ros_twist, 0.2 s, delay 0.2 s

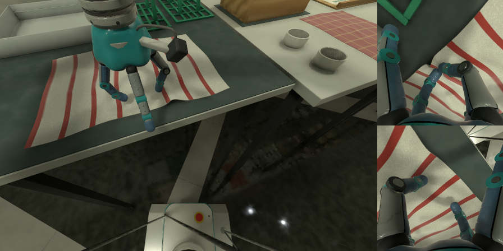R 366 94 23, 4 1 -100, -35 94 0, 54, tips 0 -33 123, 95 0 110, 0 34 124, -95 0 110. L 563 170 36, 3 2 -100, 34 -94 -1, 0, tips 0 6 120, 77 0 121, 0 -6 120, -76 0 122. Base. Head 0 56. Camera 148 0 226, 56 0 -83, 0 -100 0

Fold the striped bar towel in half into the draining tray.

right_twist: {linear: {x: -0.004, y: -0.002, z: 0.008}, angular: {x: 0.00, y: 0.00, z: 0.00}}
right_gripper: {position: 0.078}
right_thumb: {thumb_x: 0.000, thumb_y: -0.021, thumb_z: 0.001}
right_index: {index_x: 0.000, index_y: 0.000, index_z: 0.000}
right_middle: {middle_x: 0.000, middle_y: 0.021, middle_z: 0.003}
right_ring: {ring_x: 0.000, ring_y: 0.000, ring_z: 0.000}
left_twist: {linear: {x: -0.001, y: -0.004, z: 0.033}, angular: {x: 0.00, y: 0.00, z: 0.00}}
left_gripper: {position: 0.000}
left_thumb: {thumb_x: 0.000, thumb_y: 0.000, thumb_z: 0.000}
left_index: {index_x: 0.000, index_y: 0.000, index_z: 0.000}
left_middle: {middle_x: 0.000, middle_y: 0.000, middle_z: 0.000}
left_ring: {ring_x: 0.000, ring_y: 0.000, ring_z: 0.000}
cmd_vel: {linear: {x: 0.000, y: 0.000}, angular: {z: 0.00}}
head: {pan: 0.00, tilt: 0.00}
